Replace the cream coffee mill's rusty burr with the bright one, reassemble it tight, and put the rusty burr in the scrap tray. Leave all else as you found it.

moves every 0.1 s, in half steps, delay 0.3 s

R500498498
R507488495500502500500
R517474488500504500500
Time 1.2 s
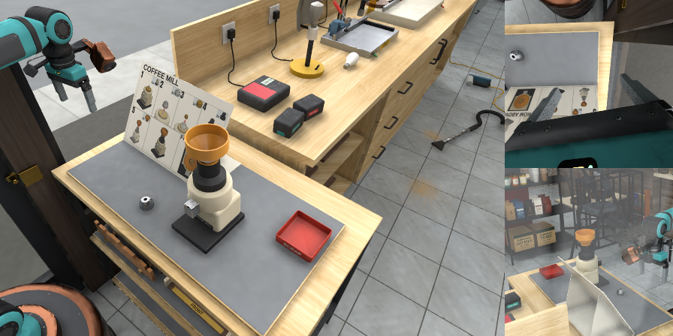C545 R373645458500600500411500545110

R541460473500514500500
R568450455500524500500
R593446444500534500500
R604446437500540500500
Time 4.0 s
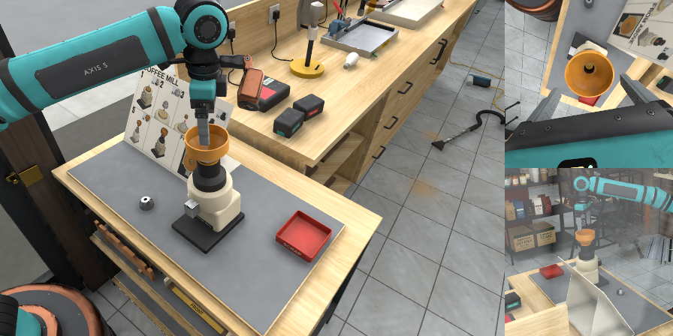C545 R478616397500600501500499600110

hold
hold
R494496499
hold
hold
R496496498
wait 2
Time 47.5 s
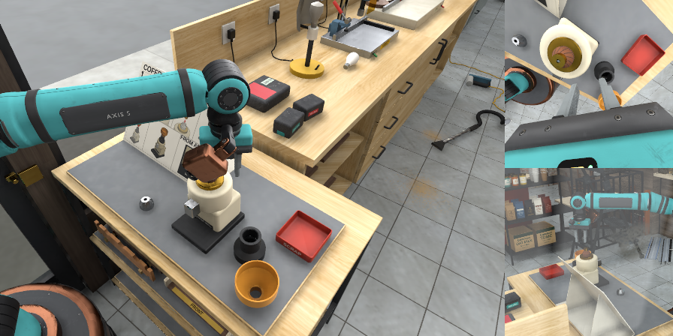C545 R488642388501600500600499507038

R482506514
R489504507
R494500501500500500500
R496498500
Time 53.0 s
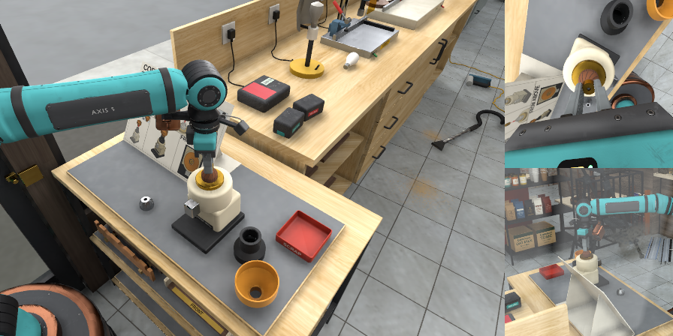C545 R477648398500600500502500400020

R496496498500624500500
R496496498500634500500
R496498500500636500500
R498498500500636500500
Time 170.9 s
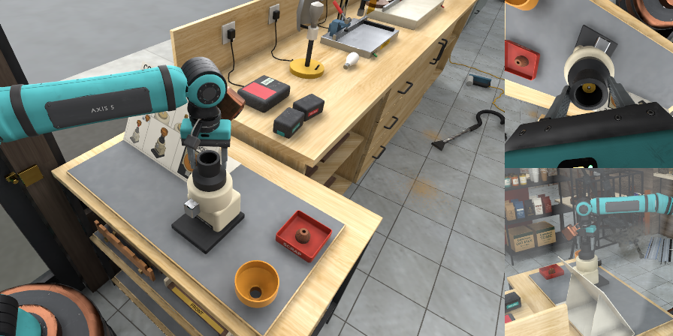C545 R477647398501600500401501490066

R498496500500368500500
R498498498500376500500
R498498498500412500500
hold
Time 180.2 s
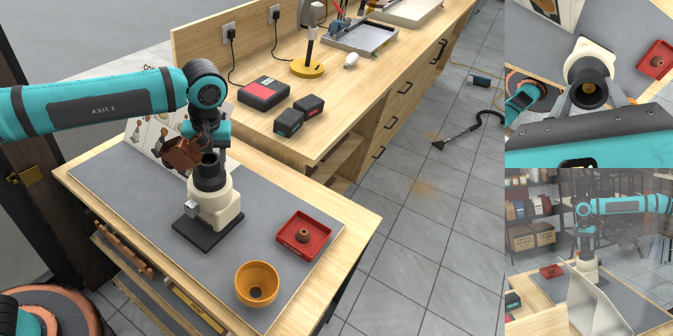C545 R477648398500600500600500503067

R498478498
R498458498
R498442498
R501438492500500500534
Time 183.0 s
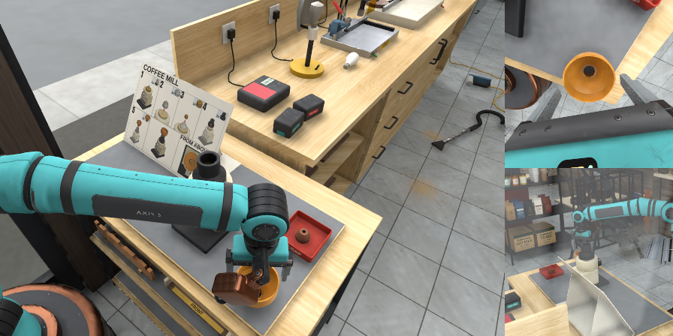C545 R509678339500600500600500499110

R498540498
R498544500
R498538500
R496526500
R498514500
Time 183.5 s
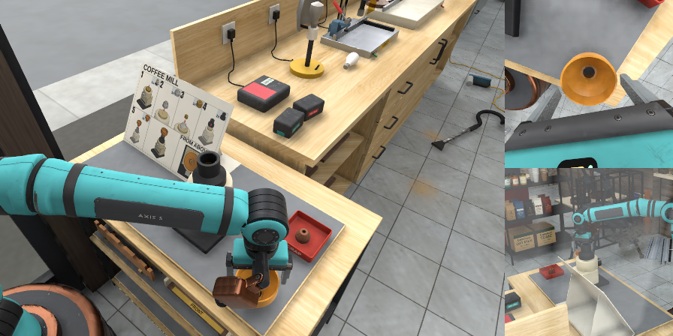C545 R509682339500600500600500499110

R498506500
hold
R496500498
R496498498500500500487
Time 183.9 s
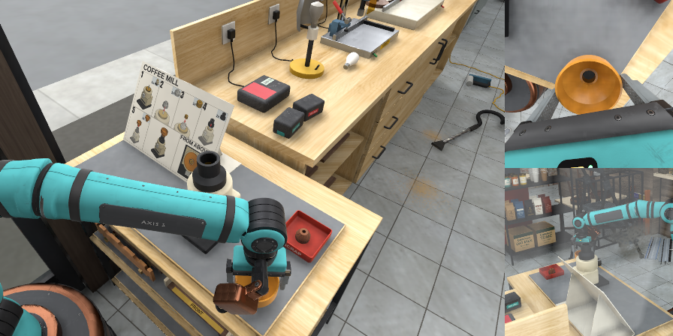C545 R509688339500600500600500499110

hold
hold
hold
hold
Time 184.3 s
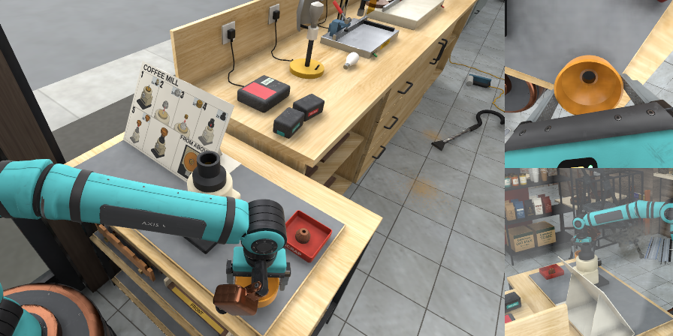C545 R509688339500600500600500499106

R498498500500500500495
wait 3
R498482500
R498462500
R496428502
R496400504500500498500
R491380511
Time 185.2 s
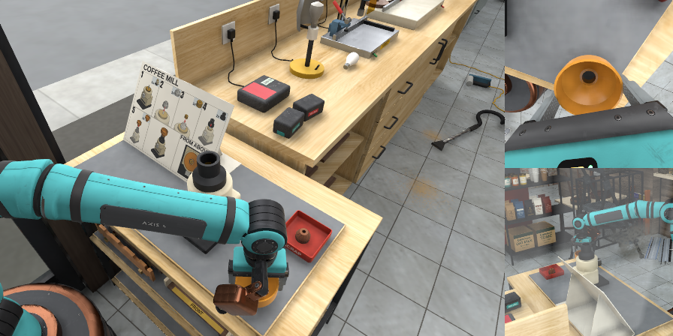C545 R509688339500600500600500499101

R486372518
R480372530
R475376539
R470380549
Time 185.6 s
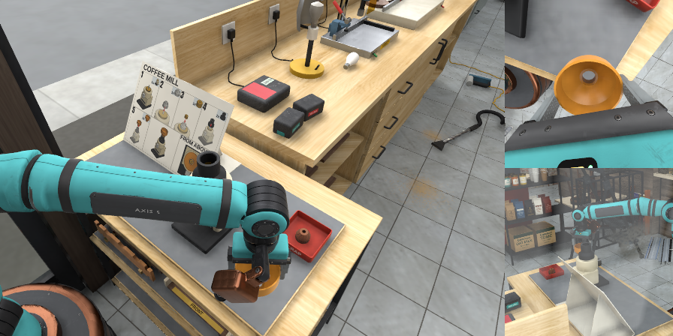C545 R509673340500600500600500499101

R465386558
R458392570
R455402577
R450410585
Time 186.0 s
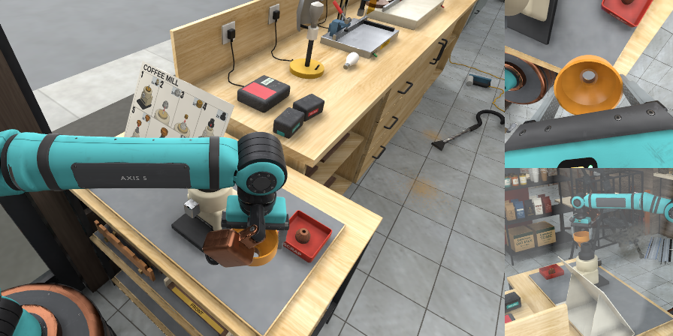C545 R505651346500600500600500499101

R447420591
R443430596
R440438602
R436452605
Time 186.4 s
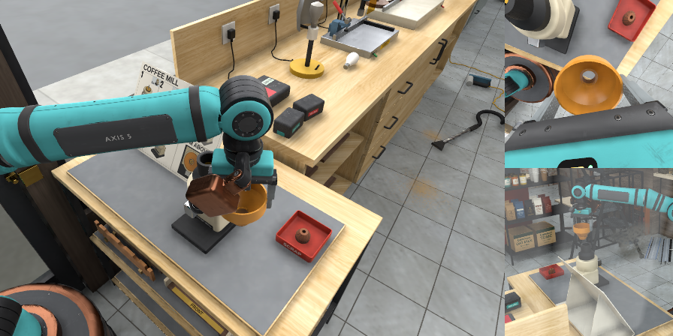C545 R498634360500600500600500499101

R437462608
R440478604
R445492592
R458506570
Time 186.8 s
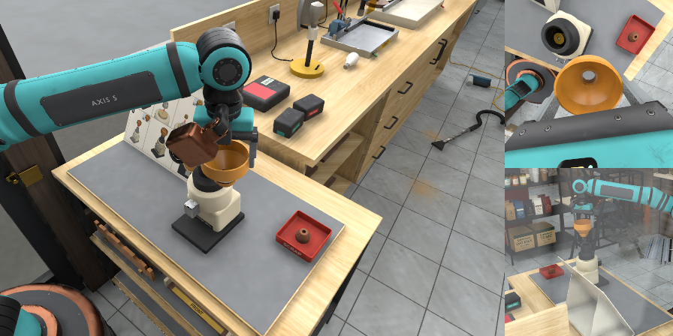C545 R488623378500600500600500499101

R473512543
R486514520
R493512509
hold
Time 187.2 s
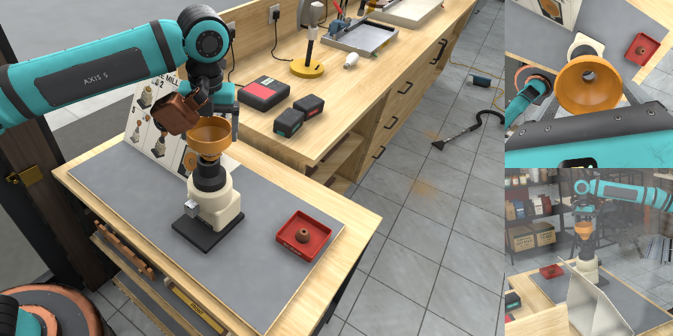C545 R479621394500600500600500499101

hold
hold
R496506498
R496518498
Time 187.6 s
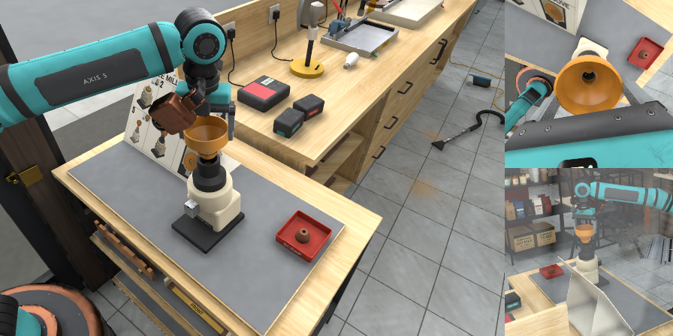C545 R477623397500600500600500499101

R496526498
R498526500
R498520500
R496514500
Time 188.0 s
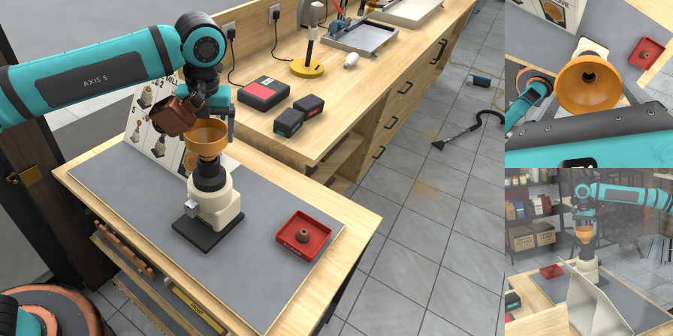C545 R477625397500600500600500499101

hold
R496500498
hold
hold
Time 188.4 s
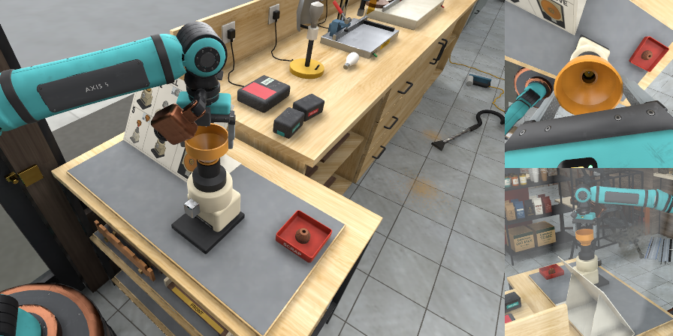C545 R477630397500600500600500499101

R498498500500500500514
hold
hold
hold
R496486498
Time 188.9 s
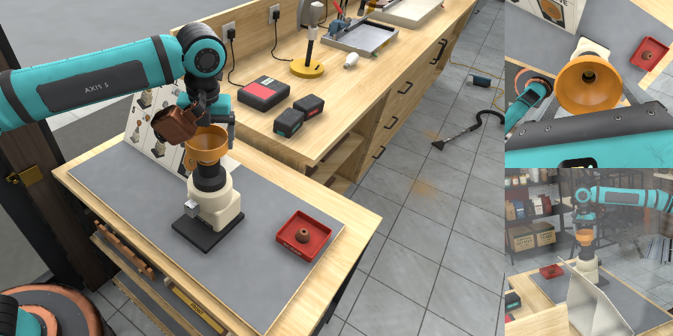C545 R477630397500600500600500499107

R496468498
R494446497
R492430497
R477430491
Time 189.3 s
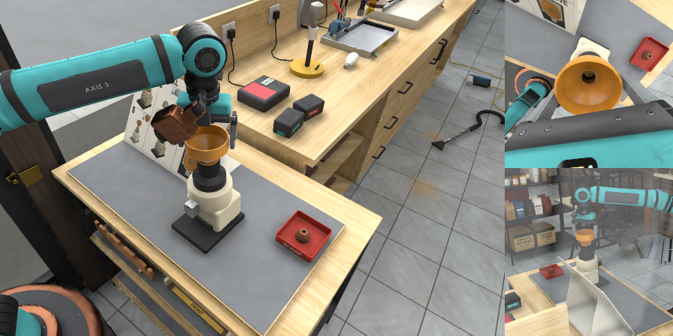C545 R477629397500600500600500499110

R456440483
R425454469
R400462458
R387470453
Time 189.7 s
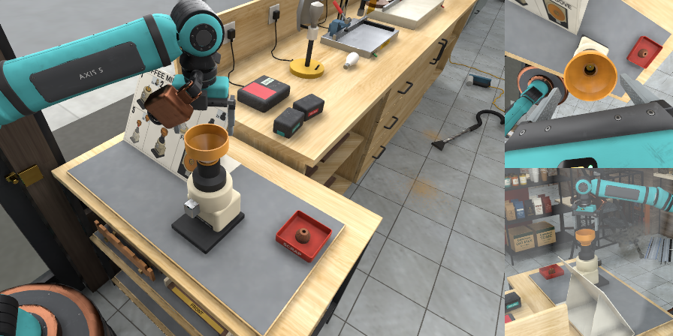C545 R475618397500600500600500499110

R388476455
R408486463
R435496472
R460504483
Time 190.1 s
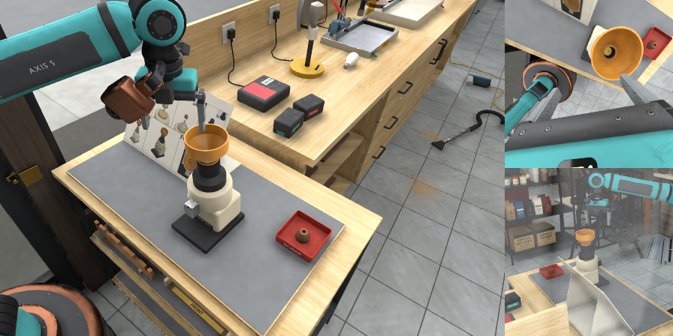C545 R458612390500600500600500499110

R479506492
R490504497
R494502497
hold
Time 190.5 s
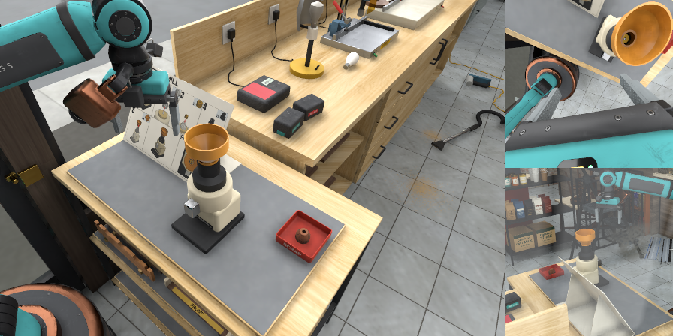C545 R448612385500600500600500499110

hold
hold
hold
hold
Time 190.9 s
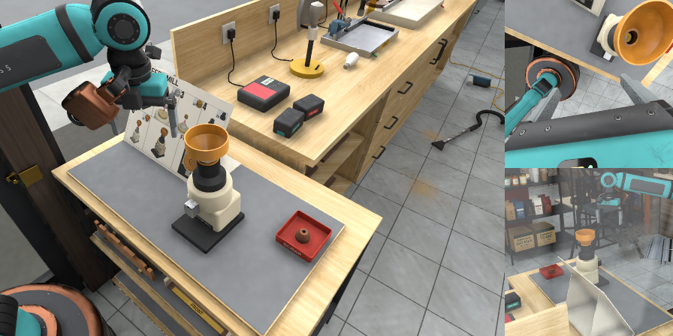C545 R447612385500600500600500499110

hold
hold
hold
hold
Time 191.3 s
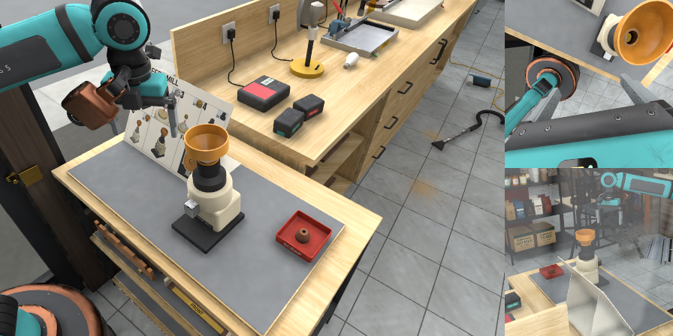C545 R447612385500600500600500499110

hold
hold
hold
hold
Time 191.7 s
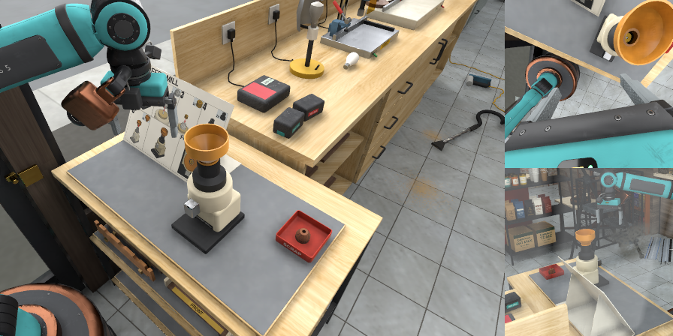C545 R447612385500600500600500499110

done
